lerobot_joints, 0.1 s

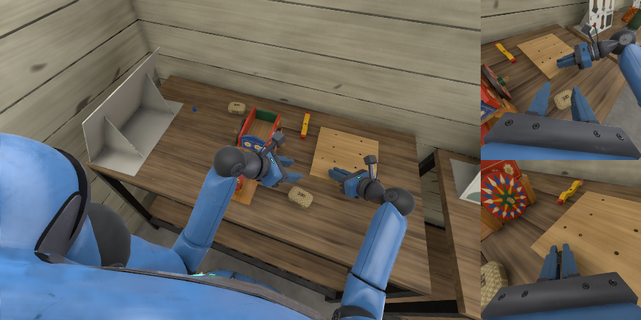R joints 8 6 106 43 -76 131, 589 -140 42, 58 58 -57, 71 -71 0, 11. L joints -15 0 139 28 -89 158, 461 5 164, 53 -63 -57, -77 -64 0, 42. Torso joints 576. Base. Head 21 55. Camera 97 26 691, 53 21 -82, 36 -93 0
{"right_j1.pos": 8.1, "right_j2.pos": 6.2, "right_j3.pos": 106.1, "right_j4.pos": 42.5, "right_j5.pos": -76.4, "right_j6.pos": 130.5, "right_grip.pos": 11, "left_j1.pos": -14.8, "left_j2.pos": -0.3, "left_j3.pos": 139.0, "left_j4.pos": 28.4, "left_j5.pos": -89.2, "left_j6.pos": 157.5, "left_grip.pos": 44, "t1.pos": 575.9, "forward.pos": 0.0, "left.pos": 0.0, "turn_left.pos": 0.0, "pan.pos": 21.1, "tilt.pos": 55.1}

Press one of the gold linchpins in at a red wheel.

{"right_j1.pos": 8.1, "right_j2.pos": 6.2, "right_j3.pos": 106.2, "right_j4.pos": 42.5, "right_j5.pos": -76.4, "right_j6.pos": 130.5, "right_grip.pos": 0, "left_j1.pos": -14.8, "left_j2.pos": -0.3, "left_j3.pos": 139.0, "left_j4.pos": 28.4, "left_j5.pos": -89.2, "left_j6.pos": 157.5, "left_grip.pos": 44, "t1.pos": 575.9, "forward.pos": 0.0, "left.pos": 0.0, "turn_left.pos": 0.0, "pan.pos": 21.0, "tilt.pos": 55.1}
